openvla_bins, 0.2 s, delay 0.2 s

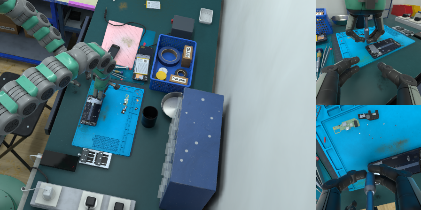R -252 -48 1766, -13 52 84, -41 74 -53, 2, tips 0 -11 130, 12 7 131, -12 8 132. L -344 -114 1779, 59 78 21, -64 61 -47, 40, tips 0 29 145, 12 -28 146, -12 -28 147. Camera 1531, 13 -53 -84

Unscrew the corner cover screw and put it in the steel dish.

127 127 128 136 100 81 0 128 128 128 128 128 128 128 128 128 128 128 128 128 128 128 81 128 128 128 128 128 128 128 128 128
